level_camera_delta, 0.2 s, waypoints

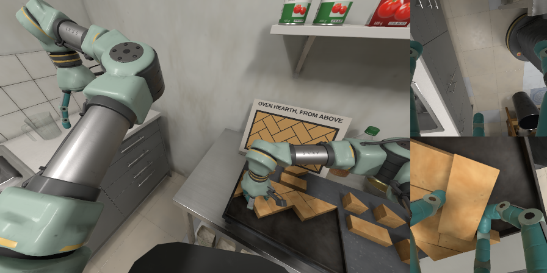R 174 528 280, 7 100 0, -99 7 -8, 35, tips 0 -52 146, 13 8 142, 0 9 145. L -364 248 429, 0 100 0, 99 0 -14, 142, tips 0 82 147, 71 -41 147, -71 -41 147. Base. Camera 627, 0 63 78, 100 0 0

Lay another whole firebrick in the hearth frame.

R500500501500500500485t500512499i499499499m506487494 L500500500 B500500500
